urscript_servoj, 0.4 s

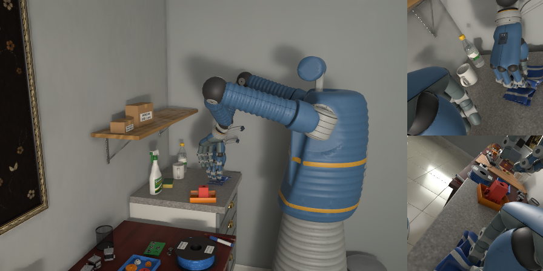R joints 114 13 -12 90 -122 52 26, 595 -344 896, 0 1 -100, 6 100 1, 0, tips 28 65 195, 38 89 199, 8 84 198, -22 85 194. L joints 111 18 61 116 -122 -44 76, 569 -79 1066, 0 0 -100, -77 64 0, 41, tips 27 -41 198, 37 -108 199, 7 -108 199, -22 -109 194. Torso joints 406. Camera 128 1709 1637, 26 -94 -21, -96 -27 0
servoj([1.9852, 0.2327, -0.2080, 1.5758, -2.1212, 0.9066, 0.4615]) # right
rq_move(255) # right
set_thumb([0.028, 0.065, 0.195]) # right
set_index([0.038, 0.089, 0.199]) # right
set_middle([0.008, 0.084, 0.198]) # right
set_ring([-0.022, 0.085, 0.194]) # right
servoj([1.9334, 0.3186, 1.0592, 2.0195, -2.1324, -0.7751, 1.3273]) # left
rq_move(187) # left
set_thumb([0.027, -0.041, 0.198]) # left
set_index([0.037, -0.108, 0.199]) # left
set_middle([0.007, -0.108, 0.199]) # left
set_ring([-0.022, -0.109, 0.194]) # left
set_torso([0.406])

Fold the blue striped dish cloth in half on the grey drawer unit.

servoj([2.0255, 0.2216, -0.2237, 1.6027, -2.1260, 0.9178, 0.4717]) # right
set_thumb([0.030, 0.084, 0.189]) # right
set_index([0.036, 0.075, 0.195]) # right
set_middle([0.007, 0.080, 0.196]) # right
set_ring([-0.022, 0.083, 0.194]) # right
servoj([1.9337, 0.3193, 1.0594, 2.0210, -2.1335, -0.7757, 1.3282]) # left
rq_move(188) # left
set_thumb([0.027, -0.042, 0.198]) # left
